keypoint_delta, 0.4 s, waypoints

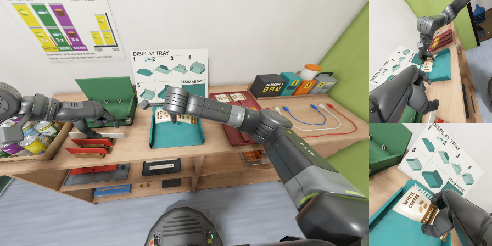R -47 408 415, -1 99 12, -8 -12 99, 51, tips 15 13 124, 21 77 125, 4 79 125, -13 73 122, -28 75 109. L -258 329 260, 13 99 9, -81 16 -57, 29, tips 15 -16 124, 15 -77 125, 7 -44 74, -10 -41 66, -22 -39 60. Base. Head -5 44. Camera 495, 1 74 67, 100 -1 0

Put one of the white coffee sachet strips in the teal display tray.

R501499499499500504500501495t499500500i500500500m500500500r500501500l500500500 L500500500496501498503500503t500500500i500500500m500500500r500499500l500500500 B500500500
